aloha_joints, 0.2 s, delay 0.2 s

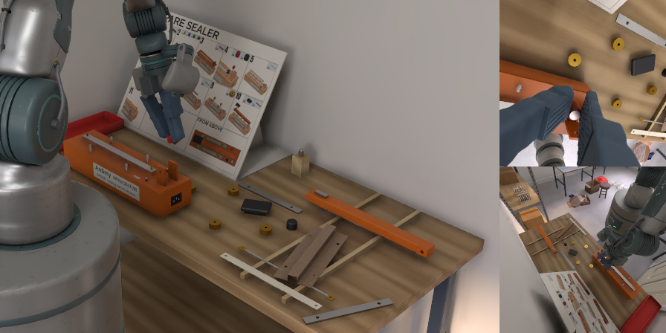R joints -35 39 109 -26 43 -136, 475 226 140, 7 -31 -95, 21 -92 32, 12. Torso joints 255. Base. Camera -418 -1043 895, 58 67 -47, 77 -64 4
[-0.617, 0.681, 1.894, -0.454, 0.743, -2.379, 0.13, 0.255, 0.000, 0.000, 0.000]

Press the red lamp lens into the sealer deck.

[-0.631, 0.719, 1.926, -0.474, 0.683, -2.330, 0.03, 0.255, 0.000, 0.000, 0.000]
